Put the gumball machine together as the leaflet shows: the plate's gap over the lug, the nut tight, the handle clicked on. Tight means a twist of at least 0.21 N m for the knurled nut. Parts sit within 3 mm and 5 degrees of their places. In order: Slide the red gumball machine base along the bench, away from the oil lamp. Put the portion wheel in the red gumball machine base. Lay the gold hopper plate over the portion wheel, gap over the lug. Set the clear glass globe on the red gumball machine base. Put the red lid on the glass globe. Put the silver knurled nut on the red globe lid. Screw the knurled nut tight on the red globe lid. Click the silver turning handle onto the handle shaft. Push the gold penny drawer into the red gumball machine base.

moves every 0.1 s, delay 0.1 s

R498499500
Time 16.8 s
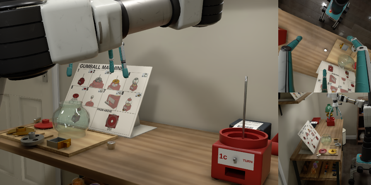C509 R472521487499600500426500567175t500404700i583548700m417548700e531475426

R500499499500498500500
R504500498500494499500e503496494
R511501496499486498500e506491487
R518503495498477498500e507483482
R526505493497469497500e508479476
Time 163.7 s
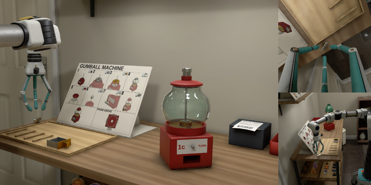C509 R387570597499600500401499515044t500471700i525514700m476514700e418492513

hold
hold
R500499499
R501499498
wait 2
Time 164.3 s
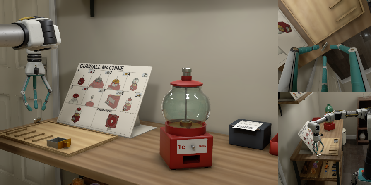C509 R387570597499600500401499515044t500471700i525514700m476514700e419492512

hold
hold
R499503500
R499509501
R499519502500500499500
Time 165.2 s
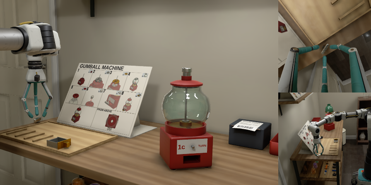C509 R387579598500600500401500515044t500471700i525514700m476514700e417496513

R498509500500500500500
hold
hold
hold
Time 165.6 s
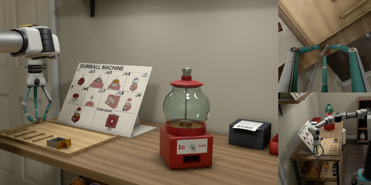C509 R387582598500600500401500515044t500471700i525514700m476514700e416499514

hold
R498501497t500502499i498499499m502499499
R497502496t500506498i492496498m507496498
Rt500502500i498499500m502499500
Rt500506501i495497501m505497501
R499499498t500509501i493496501m507496501
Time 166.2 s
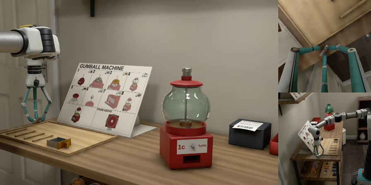C509 R386583597500600500401500515036t500475699i521512699m480512699e417499513

Rt500512500i490494500m510494500
Rt500503499i497498499m503498499
Rt500508497i489494496m511494496
Rt500514495i483490493m517490493
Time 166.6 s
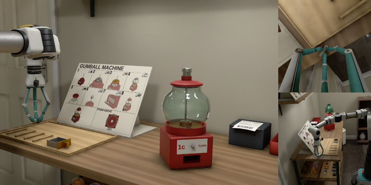C509 R386583597500600500401500515018t500484700i513508699m487508699e417499513

Rt500517494i481489492m519489492
Rt500517494i488489494m512489494
Rt500516495i487490494m513489494
hold
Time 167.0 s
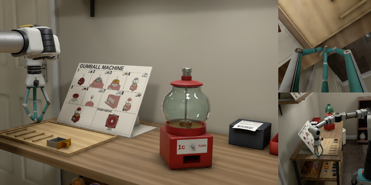C509 R386583597500600500401500515007t500486698i505506697m495506697e417499513

hold
R499495499
R498490499
R498482499
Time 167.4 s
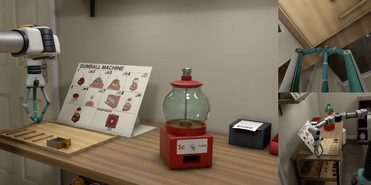C509 R386583597500600500401500515006t500486698i505506697m495506697e417499513

R498477499
R499477500
R498481500
hold
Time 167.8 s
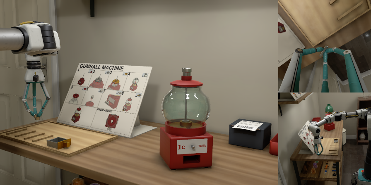C509 R386576597500600500401500515006t500486698i505506697m495506697e418495513

hold
hold
hold
hold
B501491500
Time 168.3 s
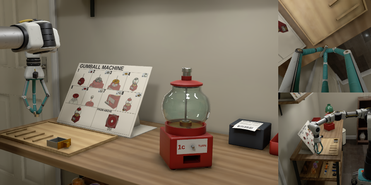C509 R386575597500600500401500515006t500486698i505506697m495506697e417494513

Ri488489495 B503476500
B505459501
B506448501
R506496494 B506445500
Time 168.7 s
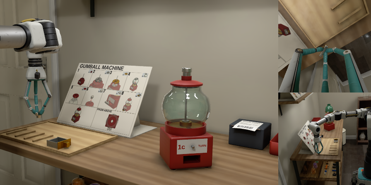C509 R391575594501600499401501515006t500486698i505506697m495506697e425494508

B506451500
B505464500
B502482500
hold
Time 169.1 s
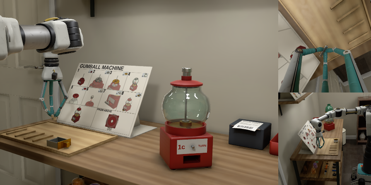C509 R412574579499600500401499515006t500486698i505506697m495506697e442494496

hold
hold
hold
hold
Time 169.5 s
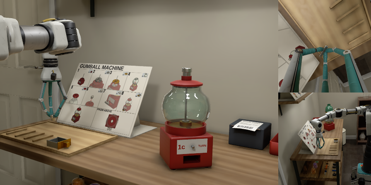C509 R408575581500600499401500515006t500486698i505506697m495506697e439495497

hold
Ri488488494m512488494
hold
hold
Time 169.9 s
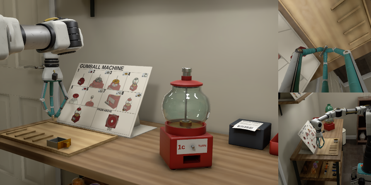C509 R410574580500600500401500515006t500486698i505506697m495506697e442494496

R500494495501498500500 B500500500
R504488490503496500500
R513479481507492501500
R521475471511488501500
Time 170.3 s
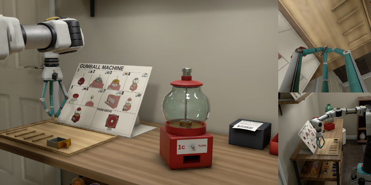C509 R410573579500600501401500513006t500486699i505506697m495506697e444493495

R530476462513484501500
R537480455515482501500
R542485451515481500500
R545489449516481499500
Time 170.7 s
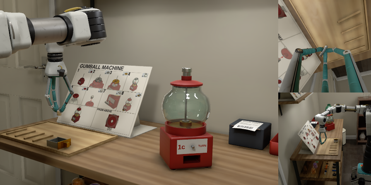C509 R420566568498599517400499495006t500486699i505506697m495506697e471486476

R545491447516481498500
R544492447516481497500
R543493448516482496500
R541494448516482495500
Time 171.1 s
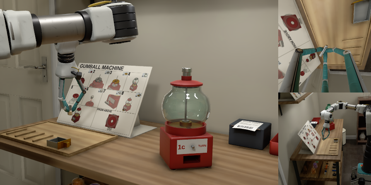C509 R435563552495594534403504475006t500486699i505506697m495506697e491487450

R541496448516483495500e535511409
R541498448516483494500
R543500449516483493500
R544501450516484492500
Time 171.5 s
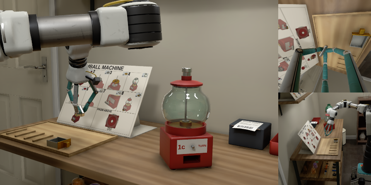C509 R449561536493586550411516458006t500486699i505506697m495506697e501491420

R544501450517484491500
R542501449517485491500e494519397
R541498448517485490500e485516397
R541496448517486490500e477514399
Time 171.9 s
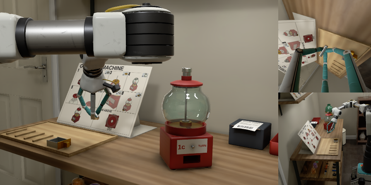C509 R463562520490577564421533448006t500486699i505506697m495506697e500497388

R540495449517486489500e470512405
R540496450518487489500
R538497454517489489500
R536498458516491489500
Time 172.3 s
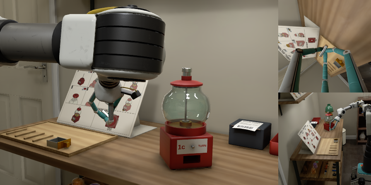C509 R474560506488566574433549445006t500486699i505506697m495506697e493500366

R533499463515492489500i489488493m511488494
R532500465514492489500
R531502466514493489500
R532502464514493489500i488490494m512490494
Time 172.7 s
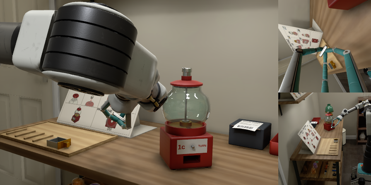C509 R486559494487555583445565448006t500486699i505506697m495506697e482500348

R534502462516493488500
R537500459517493487500
R540499456519493485500
R542499454519494484500
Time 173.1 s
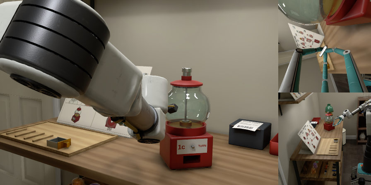C509 R497560482486543589458579455006t500486699i504506697m496506697e474499339

R545501452520495484500
R546504452519495484500
R548508455519496484500
R550511459519497483500e521503519
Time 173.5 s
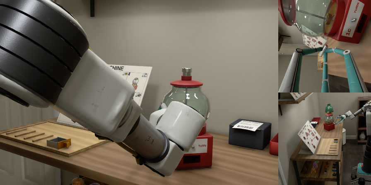C509 R511560467485526595475592471006t500486699i504506697m496506697e469501334

R552516465520498483500
R553521473518499484500
R549528486515499487500e541520554
R541530498510500490500e537526553
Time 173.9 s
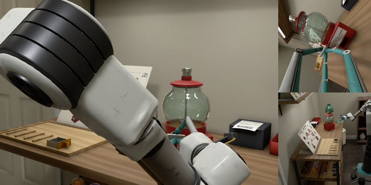C509 R528564455485508599493599491006t500486699i504506697m496506697e477502342

R527527508
R514519511
R505510509
hold
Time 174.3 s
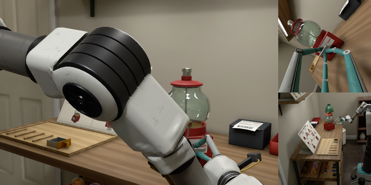C509 R540573456485501599502600499006t500486699i504506697m496506697e487509357

hold
hold
hold
hold
R498498500
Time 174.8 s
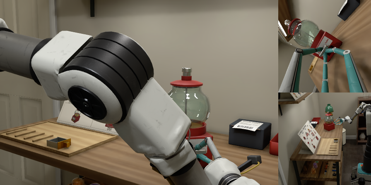C509 R540574457485501599502600499006t500486699i504506697m496506697e487510357

hold
R497497500
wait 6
R500498502501500501500
R501497504
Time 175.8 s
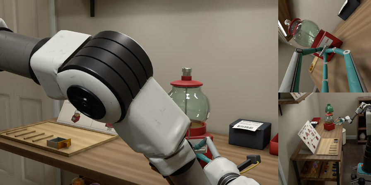C509 R540574457485501599502600499006t500486699i504506697m496506697e487509357

R501497505501500502500
hold
hold
hold
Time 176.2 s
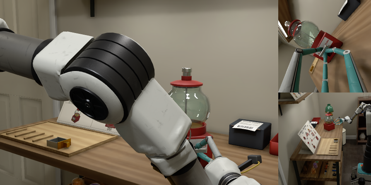C509 R540573458485500599500600500006t500486699i504506697m496506697e488510358

R499499502501500500500
R499499503501500501500
R499498505
R499498506
R498498508
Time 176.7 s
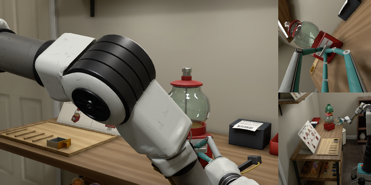C509 R541573459485499599499600501006t500486699i504506697m496506697e488511359

R497498509
R496498512
R495498514
R494498514
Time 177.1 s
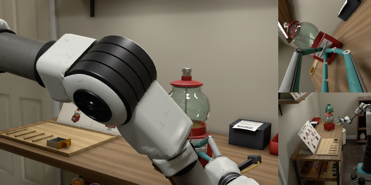C509 R541573460486499599499600501006t500487698i505506697m496506697e488511359

R494498512
Ri486490493m509490496
hold
R496497507
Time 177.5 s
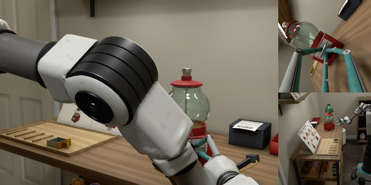C509 R541573462486499599499600501006t500487698i505506697m497506696e489511360

Ri488490494m511489495
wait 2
R497497503
R497496499
R498496498
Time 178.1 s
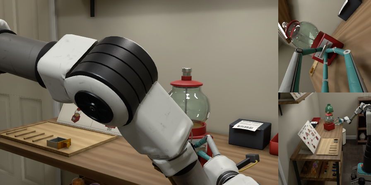C509 R541573462486499599499600501006t500487698i505506697m497506696e489511359

R498497498
hold
hold
hold
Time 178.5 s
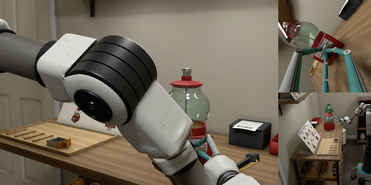C509 R541573461485499599499600501006t500487698i505507697m497507696e488511359

R497499500500499500500
R496499500500498500500
R496500500
R496500500500498500500
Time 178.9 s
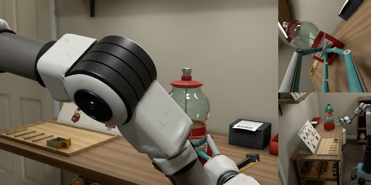C509 R540573461484499599499600501006t500487698i505506697m497507697e489511360

hold
hold
Rm511489494
hold
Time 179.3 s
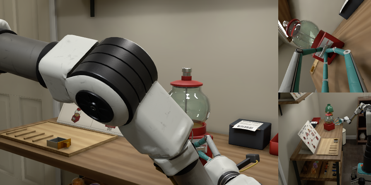C509 R540573461483499599499600501006t500487698i505506697m497507697e489511360

hold
R497498501500499500500
R497498502500498500500
R497498504
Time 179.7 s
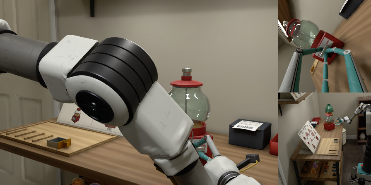C509 R540573461483499598498600501006t500487698i505506697m497507697e489512361

R496498506
R496498506
R496498505
hold
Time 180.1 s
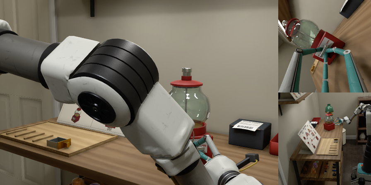C509 R539573462481498598498600501006t500487698i505506697m497507697e489512361

R496498504
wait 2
R497498501
R498499498
R498499497
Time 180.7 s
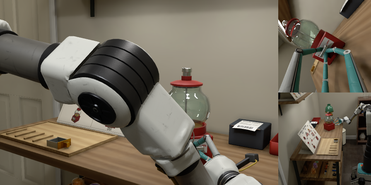C509 R539573462482498598498600501006t500487698i505506697m497507697e489512361

R499498496
hold
hold
hold
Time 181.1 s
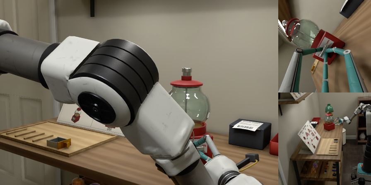C509 R539573462481498598498600501006t500487698i505506697m497507697e489512361

R499499498t500508498i493495497m506494497
R499499499t500499500i499500500m500499500
Ri501500500m499500500
R499498498t500499500i501501500m499501500
R501498493t500499500i502501500m498501500
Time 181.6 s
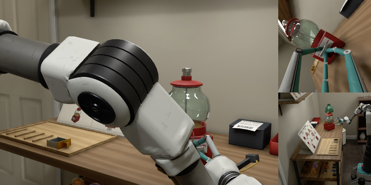C509 R539574462481499598498600501010t500484699i507507697m496507697e489512361

R500496486499500499500t500498500i502501500m498501500
R494491476494500499500t500491500i510504501m488505501
R484485470487500499500t500489500i513505501m485505501
R467477476477499500500t500493500i512505501m486504501
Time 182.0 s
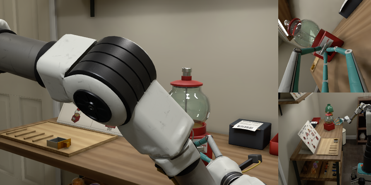C509 R538572456481504598499600496028t500476699i516511698m485512698e487509356

R453472488468499500500i507503501m492502501
R444471504462500499500i503501501
R443473515459501498500
R447477523460502497500
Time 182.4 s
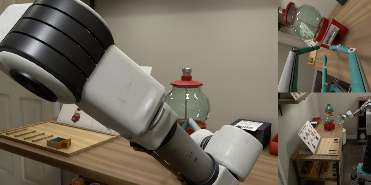C509 R522567454480539590498591459040t500474699i523513699m478513699e472498337

R452481528461503496500
R454484532461503496500
R454485534462504496500t500499500i501500500m499500500
R454488535461505496500t500493500i506503500m494503500
